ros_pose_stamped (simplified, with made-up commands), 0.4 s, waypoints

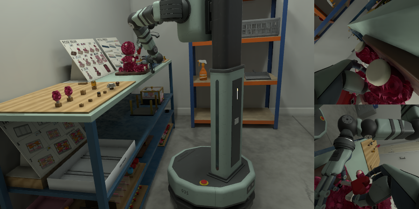R 572 -15 951, 39 23 -89, -50 87 1, 35, tips 13 7 105, 13 70 105, 5 38 53, -9 36 47. L 586 -4 858, 86 49 -12, -50 87 -3, 51, tips 17 -27 105, 18 -56 106, 4 -127 87, -15 -120 83. Base. Camera -676 1108 1026, 67 -68 -28, -72 -69 -7
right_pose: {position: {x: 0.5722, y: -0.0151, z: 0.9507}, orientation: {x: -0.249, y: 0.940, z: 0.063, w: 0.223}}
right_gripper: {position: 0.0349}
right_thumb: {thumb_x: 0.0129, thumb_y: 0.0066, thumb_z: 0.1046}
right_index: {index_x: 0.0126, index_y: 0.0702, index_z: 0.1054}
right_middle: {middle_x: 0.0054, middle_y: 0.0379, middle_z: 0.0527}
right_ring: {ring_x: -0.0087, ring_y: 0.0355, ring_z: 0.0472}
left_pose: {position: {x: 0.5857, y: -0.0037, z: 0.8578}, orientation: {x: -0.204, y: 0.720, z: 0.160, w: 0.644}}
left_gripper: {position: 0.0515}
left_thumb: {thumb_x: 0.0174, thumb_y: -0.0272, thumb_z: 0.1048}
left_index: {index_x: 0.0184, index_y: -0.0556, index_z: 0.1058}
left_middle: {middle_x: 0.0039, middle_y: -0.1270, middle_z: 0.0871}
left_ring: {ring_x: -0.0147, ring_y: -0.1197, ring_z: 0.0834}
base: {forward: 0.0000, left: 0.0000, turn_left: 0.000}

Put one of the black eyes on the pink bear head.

right_pose: {position: {x: 0.5723, y: -0.0152, z: 0.9505}, orientation: {x: -0.248, y: 0.940, z: 0.063, w: 0.223}}
right_gripper: {position: 0.0198}
right_thumb: {thumb_x: 0.0139, thumb_y: 0.0256, thumb_z: 0.1025}
right_index: {index_x: 0.0147, index_y: 0.0518, index_z: 0.1034}
right_middle: {middle_x: 0.0054, middle_y: 0.0379, middle_z: 0.0526}
right_ring: {ring_x: -0.0086, ring_y: 0.0355, ring_z: 0.0471}
left_pose: {position: {x: 0.5427, y: -0.0239, z: 0.8638}, orientation: {x: -0.209, y: 0.730, z: 0.154, w: 0.632}}
left_gripper: {position: 0.0480}
left_thumb: {thumb_x: 0.0174, thumb_y: -0.0297, thumb_z: 0.1042}
left_index: {index_x: 0.0182, index_y: -0.0532, index_z: 0.1053}
left_middle: {middle_x: 0.0039, middle_y: -0.1272, middle_z: 0.0869}
left_ring: {ring_x: -0.0146, ring_y: -0.1190, ring_z: 0.0841}
base: {forward: 0.0000, left: -0.0001, turn_left: 0.000}
